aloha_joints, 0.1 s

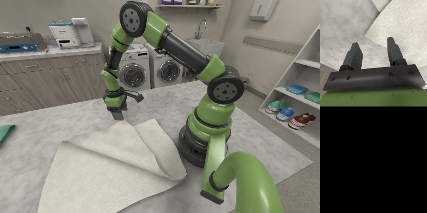R joints -5 55 91 -9 39 -29, 356 33 71, 0 1 -100, -40 92 1, 55. Camera 36 303 417, 33 -70 -63, -91 -42 0
[-0.089, 0.963, 1.592, -0.162, 0.684, -0.505, 0.58]

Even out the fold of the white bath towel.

[-0.075, 0.978, 1.574, -0.169, 0.677, -0.559, 0.58]
